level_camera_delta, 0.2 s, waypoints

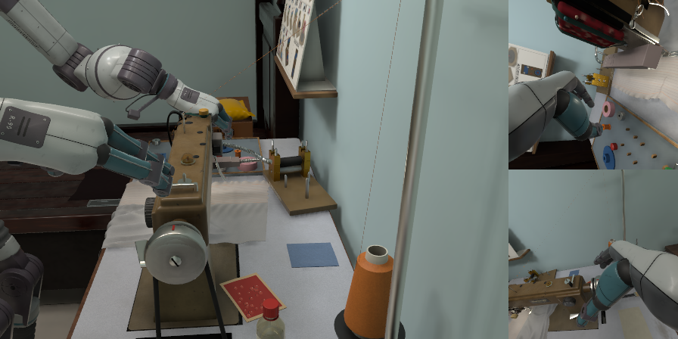R -185 241 537, 14 71 69, 98 0 -20, 119, tips 21 -14 152, 30 130 154, 6 130 155. L -106 430 1178, 30 80 53, -92 9 38, 26, tips 21 -25 153, 22 -89 154, 9 -54 93. Base. Camera 547, -1 41 91, 100 2 0

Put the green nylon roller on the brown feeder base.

R500500500500500500500t500500500i500500500m500500500 L447525518494470502497t500497500i500501500m499500500 B500500500
